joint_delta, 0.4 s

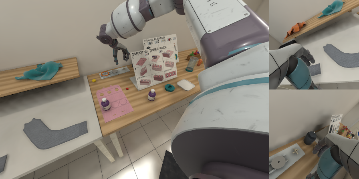R joints -25 133 31 87 83 -79 122, 779 -558 174, 0 1 -100, 0 -100 -1, 71, tips 21 12 153, 30 104 155, 5 103 154. L joints 80 67 -46 137 52 -87 60, 599 253 195, 0 0 -100, -100 0 0, 84, tips 21 -6 154, 30 -110 154, 6 -110 154. Torso joints 399. Base. Head -49 45. Camera 202 -62 573, 47 -54 -70, -76 -65 0

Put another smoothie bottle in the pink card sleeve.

R487467479429512493493501t500500500i500500500m500499500 L500500500500500499500501t500500500i500500500m500500500 B500500500
